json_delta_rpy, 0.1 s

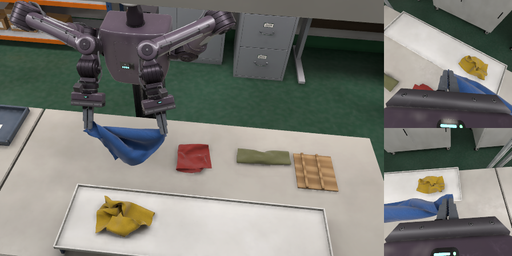R 528 -98 1185, 58 1 -82, 2 -100 0, 4. L 521 178 1187, 51 25 -82, 43 -90 0, 3. Base. Camera 1403 331 2130, -69 -4 -72, -9 100 3

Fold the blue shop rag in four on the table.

{"right": {"position": {"x": 0.4, "y": 0.8, "z": -0.1}, "grip": 0.00}, "left": {"position": {"x": 0.2, "y": 1.0, "z": -0.2}, "grip": 0.05}, "base": {"forward": 0.0, "left": -4.3, "turn_left": 0.1}}
